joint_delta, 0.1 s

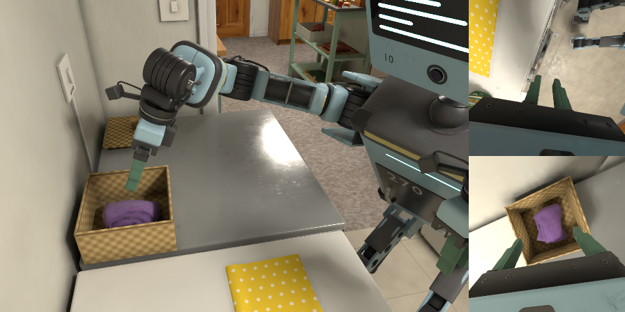R joints 144 38 -84 71 -102 98 -116, 682 -330 150, 36 -17 -92, -56 -83 -6, 100. L joints 157 42 -87 119 122 -99 155, 396 159 137, 0 -1 -100, -97 25 0, 24. Torso joints 255. Base. Camera 873 237 558, -51 -66 -55, -80 60 1

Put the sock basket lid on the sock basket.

R500512501508501500497500 B500500500
